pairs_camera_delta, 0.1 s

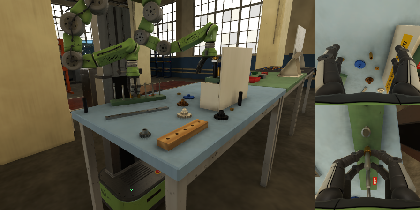R -138 -76 1020, 3 96 27, -41 -24 88, 14, tips 18 -15 147, 18 15 147, -18 14 146, -18 -13 146. L 334 -217 1127, 3 96 27, 72 17 -67, 126, tips 18 74 147, 18 -74 147, -18 -74 147, -18 74 147. Base. Camera 1118, -3 -96 -27

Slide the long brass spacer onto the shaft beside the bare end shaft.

R: position x=+0 y=+0 z=+0 grip=+2 thumb thumb_x=+0 thumb_y=-2 thumb_z=+0 index index_x=+0 index_y=+2 index_z=+0 middle middle_x=+0 middle_y=+0 middle_z=+0 ring ring_x=+0 ring_y=-1 ring_z=+0 | L: position x=+0 y=+0 z=+0
